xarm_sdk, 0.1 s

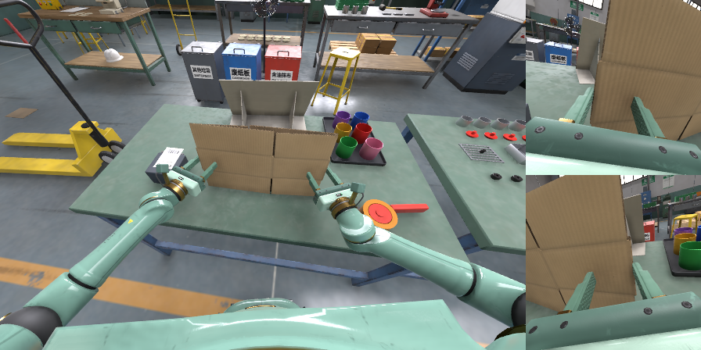R 492 -211 904, 97 21 -8, 21 -98 1, 60. L 567 172 902, 86 -51 -7, -51 -86 0, 60. Base. Head -3 52. Camera 144 -4 1358, 62 -4 -79, -6 -100 0
right.set_servo_cartesian([492.2, -210.6, 903.9, 171.8, -85.2, 20.3])
right.set_gripper_position(460)
left.set_servo_cartesian([566.9, 172.2, 902.1, -179.0, -85.8, -31.5])
left.set_gripper_position(467)
base.move(0.0, 0.0, 0.0)
head.move(-3.3, 51.9)

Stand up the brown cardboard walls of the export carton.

right.set_servo_cartesian([490.9, -200.7, 903.5, 180.0, -79.9, 20.9])
right.set_gripper_position(426)
left.set_servo_cartesian([561.3, 159.3, 903.0, -180.5, -80.1, -36.2])
left.set_gripper_position(423)
base.move(0.0, -0.1, 0.0)
head.move(-3.4, 51.9)
